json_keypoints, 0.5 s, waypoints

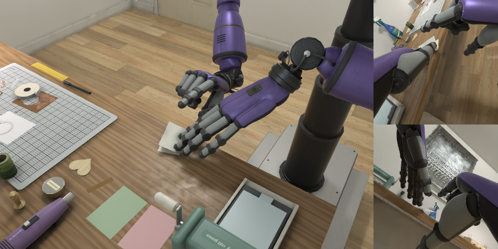R 435 -351 756, 93 0 -37, 37 1 93, 122, tips 27 -19 216, 27 182 217, 10 77 130, -17 70 116, -37 68 105. L 438 -168 740, 12 9 -99, -69 72 -2, 51, tips 97 -182 130, 47 -250 172, 8 -268 179, -31 -253 170, -69 -212 153. Camera 1086 92 1438, -61 -43 -67, -58 82 1
{"right": {"points": [323.4, -351.3, 799.8, 408.9, -351.8, 689.7, 461.0, -351.1, 821.6], "thumb": [26.5, -18.6, 216.1], "index": [27.0, 182.1, 217.3], "middle": [10.3, 76.7, 130.2], "ring": [-17.0, 70.4, 115.8], "little": [-37.5, 68.1, 104.7]}, "left": {"points": [423.5, -178.7, 858.8, 413.4, -142.3, 739.5, 462.8, -193.7, 740.9], "thumb": [96.7, -181.7, 130.1], "index": [46.9, -250.1, 171.5], "middle": [7.6, -268.4, 178.8], "ring": [-31.1, -253.4, 170.3], "little": [-69.2, -212.2, 153.1]}}

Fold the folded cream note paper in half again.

{"right": {"points": [323.4, -351.7, 799.8, 408.8, -352.0, 689.7, 461.0, -351.5, 821.4], "thumb": [26.4, -18.6, 216.5], "index": [26.9, 181.8, 217.4], "middle": [10.3, 76.7, 130.1], "ring": [-17.2, 70.1, 116.0], "little": [-36.9, 68.0, 104.7]}, "left": {"points": [425.0, -179.1, 847.4, 415.0, -142.2, 728.1, 464.6, -194.0, 729.5], "thumb": [97.6, -181.5, 130.2], "index": [47.5, -253.4, 167.2], "middle": [7.6, -267.7, 179.5], "ring": [-31.3, -253.1, 170.4], "little": [-69.9, -215.2, 149.3]}}
